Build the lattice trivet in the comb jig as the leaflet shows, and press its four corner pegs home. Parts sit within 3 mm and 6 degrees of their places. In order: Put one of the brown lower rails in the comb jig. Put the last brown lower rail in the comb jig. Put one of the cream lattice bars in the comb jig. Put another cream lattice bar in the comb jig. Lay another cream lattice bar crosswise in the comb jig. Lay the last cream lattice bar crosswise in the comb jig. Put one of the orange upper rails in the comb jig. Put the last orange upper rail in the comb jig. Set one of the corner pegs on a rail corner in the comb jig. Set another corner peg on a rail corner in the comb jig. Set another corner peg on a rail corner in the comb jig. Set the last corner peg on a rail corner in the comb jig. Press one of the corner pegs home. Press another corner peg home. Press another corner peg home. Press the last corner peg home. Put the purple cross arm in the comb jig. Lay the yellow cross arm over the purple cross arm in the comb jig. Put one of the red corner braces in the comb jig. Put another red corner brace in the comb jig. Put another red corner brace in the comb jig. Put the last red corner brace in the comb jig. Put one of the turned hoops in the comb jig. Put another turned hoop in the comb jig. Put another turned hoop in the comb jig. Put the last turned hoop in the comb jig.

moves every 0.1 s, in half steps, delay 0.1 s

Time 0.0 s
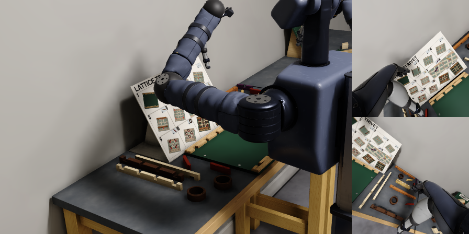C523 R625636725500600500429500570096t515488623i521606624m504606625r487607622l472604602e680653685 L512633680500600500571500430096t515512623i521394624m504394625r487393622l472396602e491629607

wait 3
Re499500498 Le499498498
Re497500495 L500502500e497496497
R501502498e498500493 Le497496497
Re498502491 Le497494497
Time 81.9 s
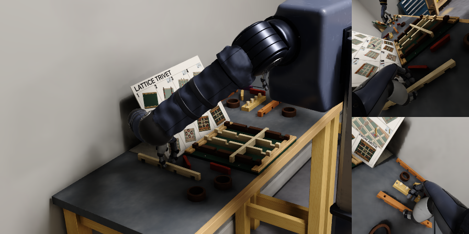C523 R596691764499600500420500560029t515524624i524569625m506569625r490540566l479539560e652641681 L484710644500600500436500423023t515472624i524435625m507434625r490460566l479461559e482636554

R514498533
R507498519
R504498509 L498500499
R501500502501498498500
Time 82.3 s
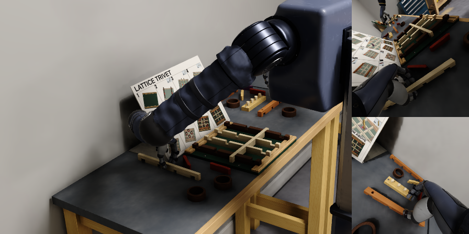C523 R599691772499600500420500560029t515524624i524569625m506569625r490540566l479539560e648638686 L484710643500600500436500423023t515472624i524435625m507434625r490460566l479461559e482637554

hold
R500500500500500500500
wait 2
Lt500495500i500505500m500505500
hold
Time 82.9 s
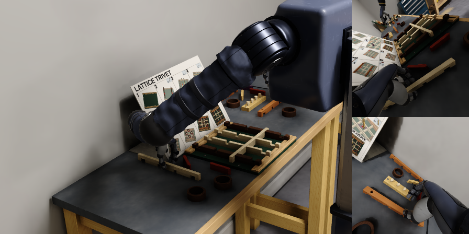C523 R599691773500600500420500560029t515524624i524569625m506569625r490540566l479539560e647637687 L484711643500600500436500423023t515472624i524435625m507434625r490460566l479461559e482637555

Li500506500m500506500
Lt500496500i500505500m500505500
Lt500496500
Lt500496500
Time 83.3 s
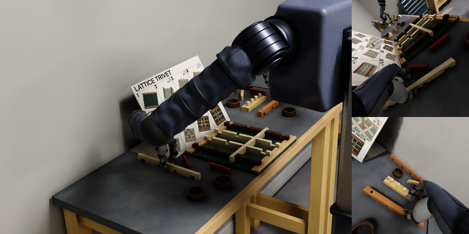C523 R599691773500600500420500560029t515524624i524569625m506569625r490540566l479539560e647637687 L484711644500600500436500423012t515467624i524441626m507441626r490460566l479461559e482637555

Lt500493498i499505498m499504498r500500499
Lt501485495i498508497m499508496r500500497l500500498
Lt501484494i498509497
Lt502485495m500508497r500500497l501500497
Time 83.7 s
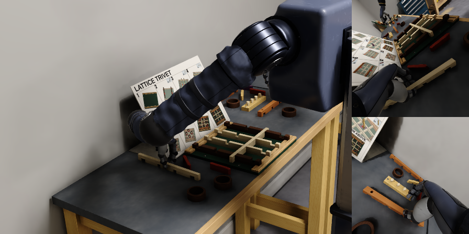C523 R599691773500600500420500560029t515524624i524569625m506569625r490540566l479539560e647637687 L484711643500600500436500423009t515466625i524443626m506442626r490460566l479461559e482637555

Lt502487496r500500497
Lt501488496l501499497
Lt501489496i499507497m499506497r500500497
Lt501490497i499506498m499505498r500500497l500500498e491488502
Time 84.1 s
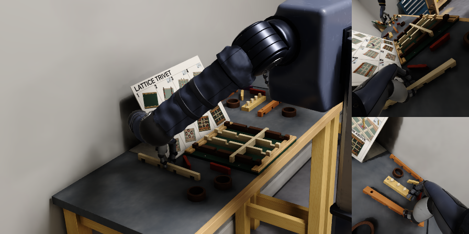C523 R599691773500600500420500560029t515524624i524569625m506569625r490540566l479539560e647637687 L484711643500600500436500423007t515465624i524443626m507443625r490460561l479461556e482637555

Lt501491497i499505498l500500498e482474505
Lt501490497r500499497l500500498e479468509
Le478468511
Lt501489497l500499499e480468511
